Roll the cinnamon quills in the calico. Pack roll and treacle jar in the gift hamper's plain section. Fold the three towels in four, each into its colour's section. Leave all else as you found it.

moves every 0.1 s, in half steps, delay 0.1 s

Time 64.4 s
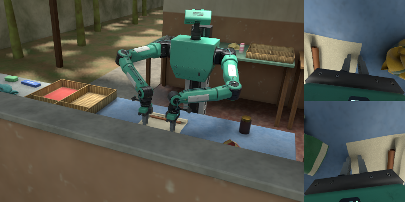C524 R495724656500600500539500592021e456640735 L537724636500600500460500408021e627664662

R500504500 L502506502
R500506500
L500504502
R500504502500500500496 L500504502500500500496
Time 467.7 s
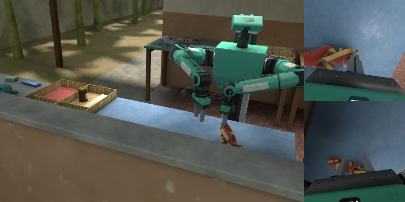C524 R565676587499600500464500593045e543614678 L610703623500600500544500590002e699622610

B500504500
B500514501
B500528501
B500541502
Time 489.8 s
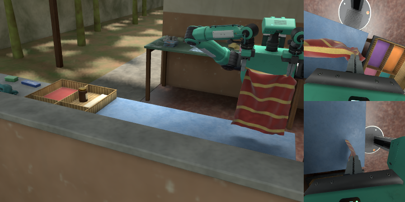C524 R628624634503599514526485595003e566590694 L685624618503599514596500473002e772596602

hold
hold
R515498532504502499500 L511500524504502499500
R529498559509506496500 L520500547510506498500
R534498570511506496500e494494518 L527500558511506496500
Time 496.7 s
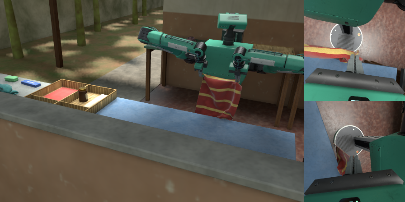C524 R586665714517590539536457583003e494602731 L641664689517590539592500460002e715617629

R500568498e497532478 L498570500
R499566496e498532480 L498566500
R493544485498502500500e497524486 L493544485
R488520472496502501500 L487520470497502503500
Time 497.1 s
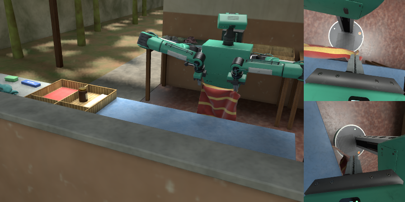C524 R585680712517590539536457583003e493609727 L640679689517590539591500460002e714624628

R485510467496502501500 L484510463
R485512467497504503500 L483510461496502501500
R484512465 L483508461496502501500
R486512464497502503500 L483510461494502501500
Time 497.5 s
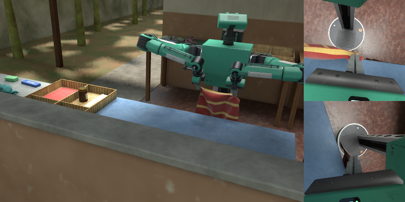C524 R582683705517592537538460583003e493611726 L636682680517591537591500458002e714626627

R486510464496502501500e503504495 L483510459494502501500
R486508464496502501500 L482510457497504503500e494502499
R482508455495502503500 L479508451495502503500
R478508443491502504500 L476506444491500504500
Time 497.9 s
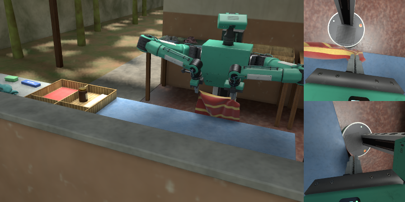C524 R578685696516593534539462584003e493612725 L632684670516593534590500457002e712626627

R474508438491502504500 L475508440491502504500
R475510440491502504500e509500484 L475508442491502504500
R475510440491500504500 L475508440491500504500
R475508442491500506500 L475508440491500504500
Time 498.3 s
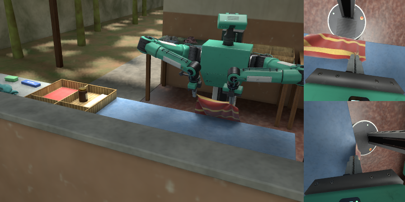C524 R573687682514595528541468585003e494612723 L626686657514595528590500456002e710627626

R473508442491502506500 L472508438491502504500
R473508440491502504500 L470506437491502504500
R475508440491500504500e511504485 L470506437491502506500
R475506440491500504500e513500483 L472506436491500506500e479500498
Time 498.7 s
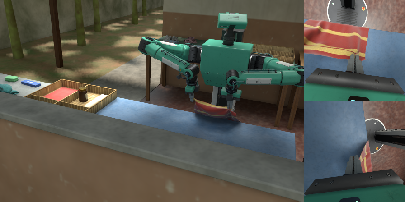C524 R566689669511597523543475587003e496614719 L620688643511597522590500455002e706629625

R476502446491502504500e511502483 L475504442491500504500
R477500450491502504500e509502486 L474502448491500504500
R477502452489500504500 L477504452491500504500
R479500449491500504500 L479502449491500504500
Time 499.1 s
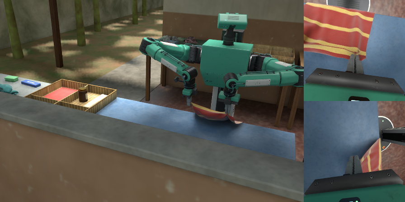C524 R561691657508598516544482588003e498614717 L614690630508598516590500455002e702628625

R479500449491500506500 L479502449491500504500
R479502449491500506500 L479502451491500504500
R479500449491500504500e514502481 L479500451491500506500
R479500449491500504500e514500481 L479500451491500506500
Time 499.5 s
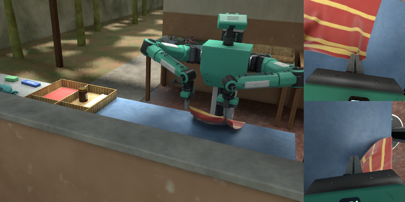C524 R556691645505599510544489589003e501615713 L609691619505599510590500456002e698629624

R480500455493500504500 L482502453491502504500
R483502459495500503500 L483504459
R483504459495500503500 L483504461494500501500
R483504461495500503500 L486504462495500503500
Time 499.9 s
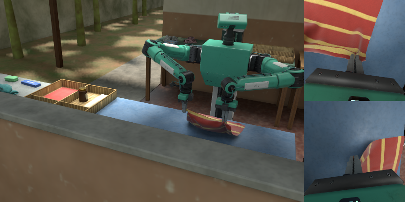C524 R552692635502600506544494589003e503617709 L605692608503600505589500455002e694630624

R484504463494500501500 L486502462495500503500e477502499
R486504462494500501500 L483500459e471500500
R484504463495500503500 L481500459494500501500e471502500
R484502463495500503500 L484502465
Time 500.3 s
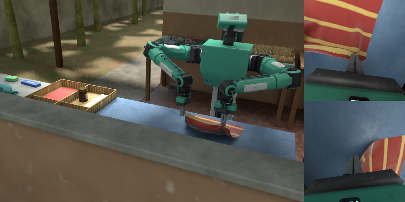C524 R548693626501600502544497590003e506619705 L601692599501600502589500455002e689630624

R491500477 L491500479497500503500
L499498494
hold
hold
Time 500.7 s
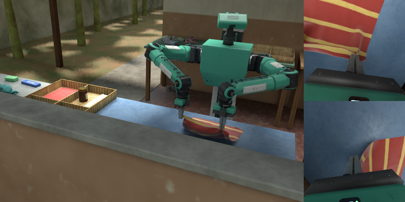C524 R546694622500600501544499590003e507619704 L599693595500600500589500455002e688630624

hold
hold
hold
L498498500
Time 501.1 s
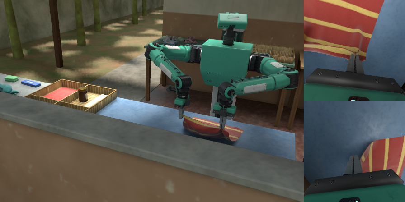C524 R546694622500600501544499590003e507619704 L599693595500600500589500455002e688630624

R500498502
hold
hold
hold
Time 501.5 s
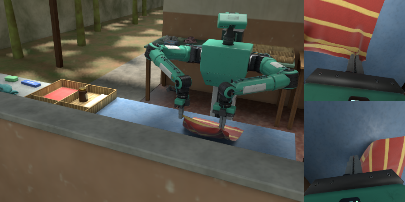C524 R546694622500600501544499590003e507619704 L599693595500600500589500455002e688630624

R512500520 L512500520
R525500540498502500500e492490512 L522502536500502500500
R531498549e491486514 L528500543
R531498549500502500500e492492512 L530498543500502500500
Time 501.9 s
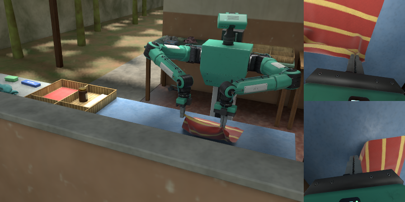C524 R550694628500600500545501589003e505617707 L603693601500600500589500454002e693630624

R528500545e492496510 L527500539
R526502545502504500500e492496512 L525504540502502498500
R526498545e492494512 L524502544502504498500e523496503
R528500545500502500500e494496510 L526504545e525496503
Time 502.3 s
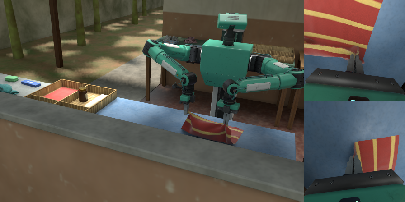C524 R556694638500600500547500588003e503615710 L609694610500600500588500453002e700630624

R527506541e495498505 L525508542500502500500
R525514538e497504503 L524516536
R522518534500502500500e496506501 L522520534
R520520535e496506501 L520520535500502500500
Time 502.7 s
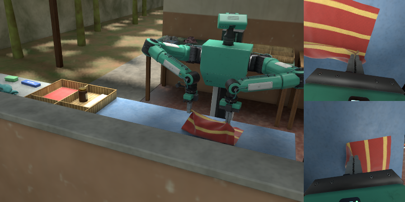C524 R562697646500600500548500588003e502615712 L614697618500600500588500452002e706630625

R522520536e498506500 L518520537
R523520538e500508498 L520522537
R525520538500502498500e500506498 L520520537502502500500
R524520536 L518518535
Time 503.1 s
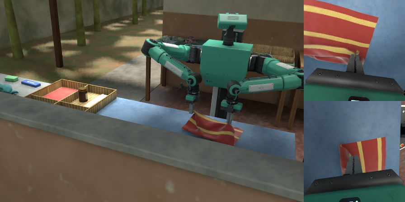C524 R567702654500600500549500587003e501615712 L618702625500600500587500451002e710632625

R519520533 L517520533
R517520529 L518520529
R516522527 L518520529
R517522529 L518520529
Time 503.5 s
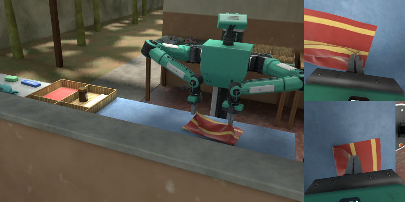C524 R571707660501600500549500587003e501617712 L622707632500600500587500451002e713635626

R517520529 L518522529
R518520529 L517522529
R518520527 L517520529
R516518527 L516518527
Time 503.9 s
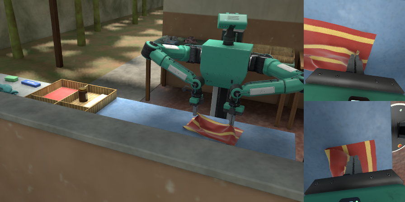C524 R574712666501600500549500587003e501619710 L626712637500600500587500451002e716637627

R510512518e507500492 L510510518
Re505498495 L503502505
hold
hold
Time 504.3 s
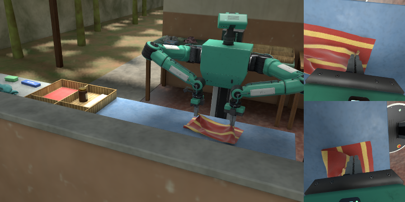C524 R576713668500600500549500587003e502619709 L627714639500600501587500451002e716638627

hold
R505504515500500502500 L505504515498500500500
R510510527 L512508526
R513510530 L513510530
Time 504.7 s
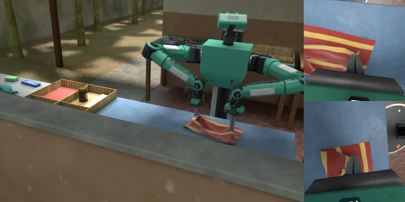C524 R577715670500600500549500587003e502620709 L628715642500600500587500451002e717639627

R515510532 L512510528e506502501
R513514532 L512512528e504502499
R513514530 L512514528
R513514530 L514514528
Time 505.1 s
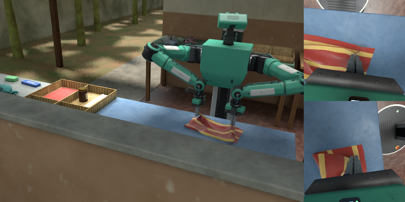C524 R580717677500600500549500587003e503621708 L631717648500600500587500451002e718640627

R512514528 L514514528
R508506517 L510506516
L504500507
hold
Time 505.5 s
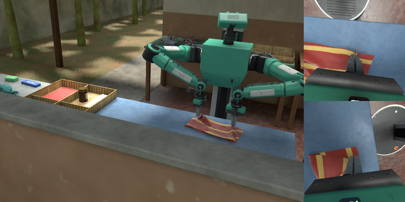C524 R581720680500600500549500587003e503622707 L633720651500600500587500451002e719641627

hold
R507494496 L507496496
R515488493 L514492491
R516486490 L516488490
R516488490 L516488490
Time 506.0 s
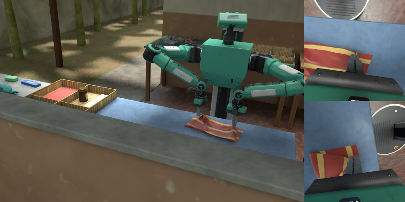C524 R583718679500600500549500587003e505622705 L635719650500600500587500451002e722640628

R514490489 L516488490500502500500
R512490489 L514488491
R509492494 L509490494
hold
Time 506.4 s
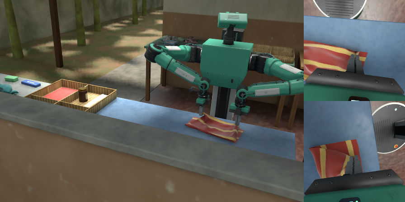C524 R586716676500600500549500587003e507621703 L638716647500600500587500450002e726639630

hold
hold
hold
R495504505 L495504503
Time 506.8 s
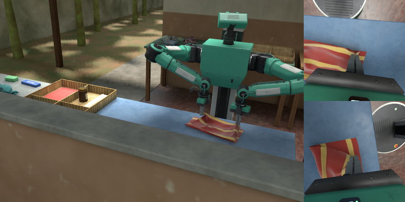C524 R586716676500600500549500587003e507621703 L638716647500600500587500450002e726639630

R491510506 L489510504
R489510504 L489512506
R487508505500502500500 L489510506500498502500
R487508507 L489508506
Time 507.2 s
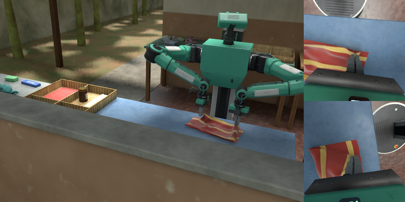C524 R584718677500600500549500587003e506622704 L636718648500600500587500450002e724641629

R487510507500500500500 L489508506
R487510507 L487508507
R487508507 L487508507
R487508507 L487506505
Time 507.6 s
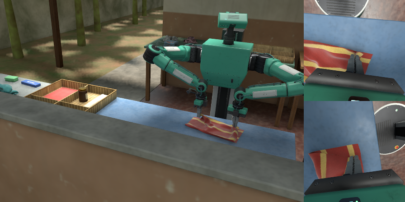C524 R582720678500600501549500587003e504624706 L633721649499600500587501451002e721642628

R489508506 L489506506
L493504506
R498500502
hold
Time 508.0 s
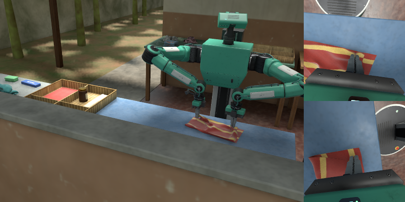C524 R580722679500600501549500587003e502625707 L632722650499600500587501451002e719643627

hold
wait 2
R497500503 L497502503
R495502505 L493506506
R495502505 L493506506498502498500
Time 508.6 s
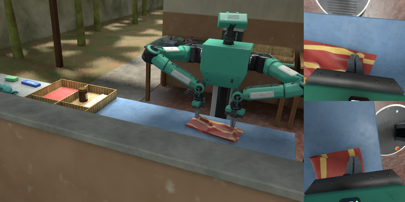C524 R579722679500600501549500587003e502625708 L631723650499600500587501451002e718644627

R495502505500500498514 L493504506
R497500505500500498511 L495502505
L498500502500500500500
L500500502
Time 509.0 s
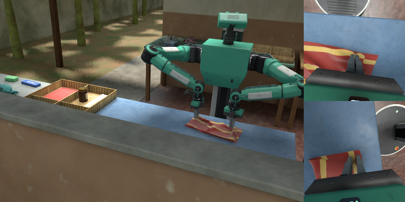C524 R579722680501600500549499587014e501625709 L630724651500600499587500450002e716644627

R500498502500500500515
hold
hold
hold
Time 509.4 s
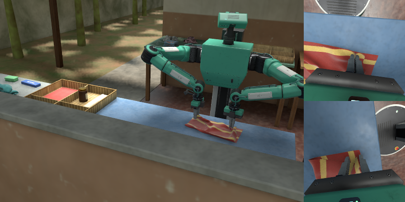C524 R579722680501600501549499587029e501625709 L630724651500600500587500450002e716644627

R500500502498500500512
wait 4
L500500502
L500502502
L500502502500500498500
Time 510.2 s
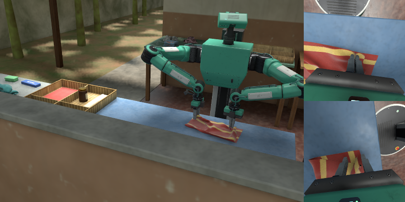C524 R579723680501600500549500587041e501625709 L630724651500600499587500450002e716645627

hold
hold
L502502502500500500514
L504502499500500500507
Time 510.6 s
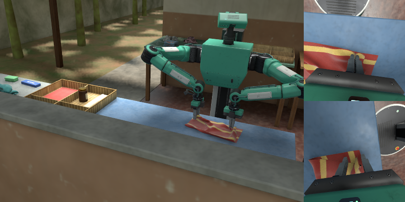C524 R579723680501600500549500587041e501625709 L630724651501600499587499450011e716644627

L506502499500500500503
L506500499
L508500498500500500507
L508500498
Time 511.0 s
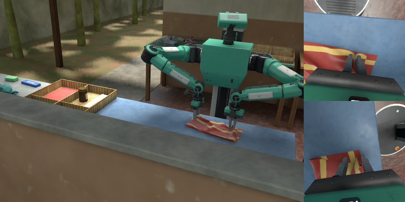C524 R579723680501600500549500587041e501625709 L631724650501600500587499450020e717644627

L506500499500500500505
L506500499
L505500497500500500506
L507500496
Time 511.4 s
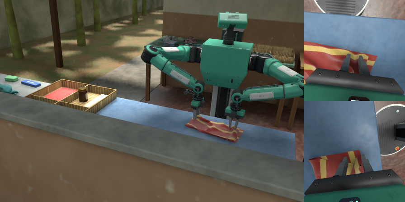C524 R579723680501600500549500587041e501625709 L632724649500600500587500450030e719644627

L508500498498500500506
L506500499
L506500499500500500506
L506500499
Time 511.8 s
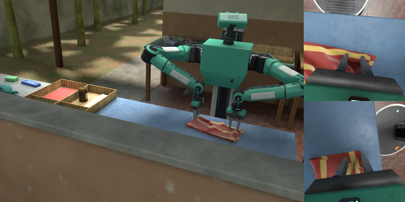C524 R579723680501600500549500587041e501625709 L634724648500600500587500450042e721644628

L504500499
hold
L502500500
hold
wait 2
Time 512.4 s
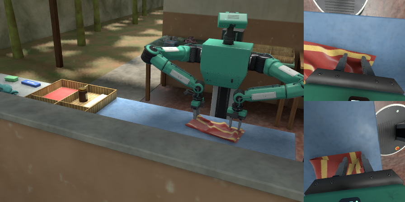C524 R579723680501600500549500587041e501625709 L634724648500600500587500450042e721644628

R500468500502502502505e502474502 L500470500500502500503
R500442500502506502500e504458507 L499444496500508500500
R506452501500510502500 L497452488500518500500
R509480502500514502500 L496478482500528500500
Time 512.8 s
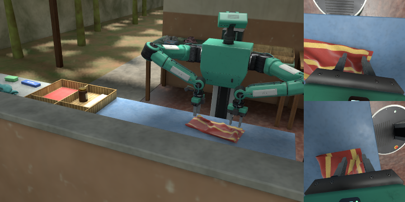C524 R579714679500600501553500585046e502619710 L634716647500600500583500444045e722640628

R510490498500514500500 L491488477500532500500
R510492498500514500500 L491490477500530500500
R510494498500514500500 L493488479500530500500
R510492498500514500500 L496488480500532500500
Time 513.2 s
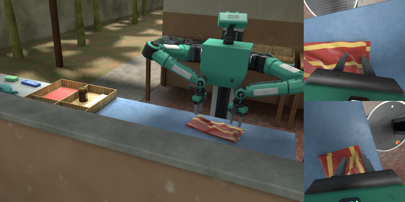C524 R581713679499600501562500578046e503618708 L632714641500600500568500426045e722638628

R510492498500512500500 L494490481500532500500
R510492498500512500500 L494490481498530500500
R508492498500514500500 L496490480498530500500
R508490498500514500500 L495490478500532498500
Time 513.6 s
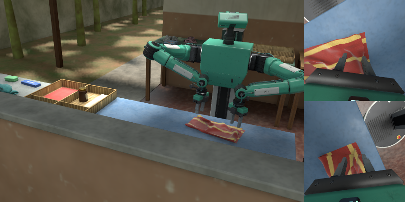C524 R583711678500600501570499572046e504618707 L631712637500600500548500412045e722637628

R510492498500514500500 L495490478500532498500e493490497
R509492496498514500500 L493490479500530500500e491490498
R509492496498514500500 L494490481500530500500e496494499
R510490498500514500500e507496496 L494490481500532500500e493496497
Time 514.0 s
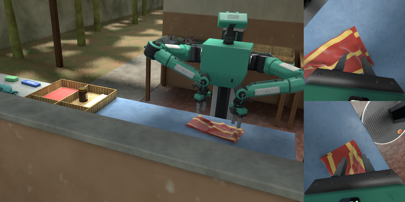C524 R585710677499600501577500564046e506617706 L630710632500600500526500403045e720635628

R508490498500512498500e507492494 L496488480500532500500e496496499
R507488496500512498500 L496486480498532500500
R508494500500514500500 L496492480498530500500
R512492497500514500500 L493490479500530500500
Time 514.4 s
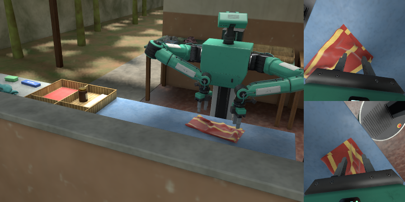C524 R587708676500600501583500556046e507616704 L629708627500600500502500400045e720634628

R515492495500514500500 L492492483500532500500
R519496492500516500500 L491496488500532500500
R521498491500516500500 L492500490500532500500
R521498491500516500500 L492500490498532500500
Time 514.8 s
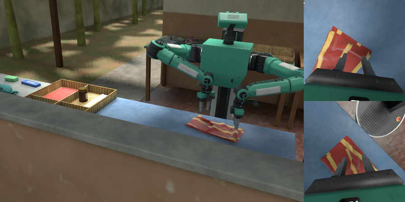C524 R591707674500600501589500546046e510616701 L627707623500600500478500403045e718635627

R521500491500516500500 L494500489498532500500
R519500492500516500500 L494498491500530500500e491496498
R518498490500516500500 L494498491500530500500e491494498
R518498490498516500500 L494496491500532500500
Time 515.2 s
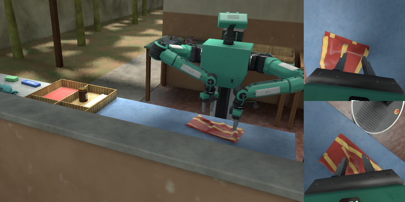C524 R595707671500600502594500534046e514616698 L626708620500600500455500411045e717634627

R521498491498516500500 L494496491500532500500
R521500491500516500500 L494498489500532500500
R518500490500514498500e517500486 L494498489498532500500
R519500492500514498500 L494500489498530500500
